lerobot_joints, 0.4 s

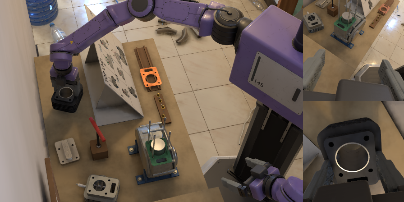R joints 88 74 53 53 96 70 105, 421 -680 118, 0 0 -100, 47 -88 0, 74. L joints 103 64 70 124 -29 -51 -50, 396 61 355, -10 -80 -59, -99 13 0, 94. Torso joints 836. Base. Camera 1100 268 1592, -47 -37 -80, -66 75 5
{"right_j1.pos": 87.5, "right_j2.pos": 73.9, "right_j3.pos": 53.1, "right_j4.pos": 53.1, "right_j5.pos": 96.4, "right_j6.pos": 69.5, "right_j7.pos": 104.9, "right_grip.pos": 78, "left_j1.pos": 103.2, "left_j2.pos": 64.4, "left_j3.pos": 69.9, "left_j4.pos": 124.0, "left_j5.pos": -29.5, "left_j6.pos": -51.1, "left_j7.pos": -49.7, "left_grip.pos": 100, "t1.pos": 835.8, "forward.pos": 0.0, "left.pos": 0.0, "turn_left.pos": 0.0}

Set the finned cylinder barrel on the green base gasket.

{"right_j1.pos": 99.3, "right_j2.pos": 80.4, "right_j3.pos": 52.3, "right_j4.pos": 61.3, "right_j5.pos": 83.7, "right_j6.pos": 77.8, "right_j7.pos": 104.3, "right_grip.pos": 68, "left_j1.pos": 103.2, "left_j2.pos": 65.0, "left_j3.pos": 69.9, "left_j4.pos": 124.3, "left_j5.pos": -29.5, "left_j6.pos": -51.2, "left_j7.pos": -50.0, "left_grip.pos": 100, "t1.pos": 836.3, "forward.pos": 0.0, "left.pos": 0.0, "turn_left.pos": 0.0}
